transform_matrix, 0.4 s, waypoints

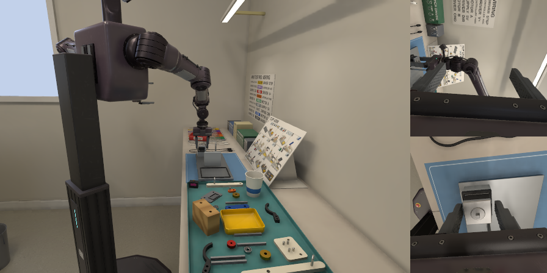R 556 -17 931, 0 0 -100, 73 -68 0, 54. L 430 305 1240, 71 -71 0, 0 0 100, 110. Base. Camera -413 -919 1349, 72 65 -26, 67 -74 2
right matrix: 0.682 0.731 0.000 0.556 0.731 -0.682 -0.001 -0.017 -0.001 0.000 -1.000 0.931; gripper: 0.054
left matrix: 0.708 0.002 0.706 0.430 0.706 0.004 -0.708 0.305 -0.004 1.000 0.001 1.240; gripper: 0.110
base: 0.000 0.000 0.000

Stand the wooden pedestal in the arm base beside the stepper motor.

right matrix: 0.698 0.716 0.001 0.551 0.716 -0.698 -0.002 -0.021 0.000 0.002 -1.000 0.990
left matrix: 0.708 0.002 0.706 0.429 0.706 0.004 -0.708 0.305 -0.004 1.000 0.001 1.241
